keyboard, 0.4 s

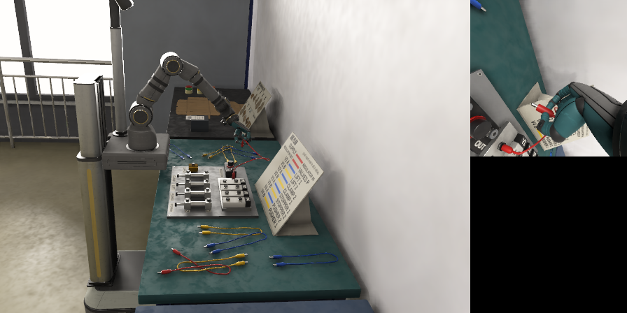R 74 670 1737, 0 82 -57, 100 0 0, 1, tips 16 29 90, 16 46 91, 6 38 53. Base. Camera 832, 2 39 92, 100 -6 0

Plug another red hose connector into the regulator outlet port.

> a22 f22 s24 k16 q3 l1 x1 thumb -1 -8 6 index -1 7 6 middle 0 0 -1
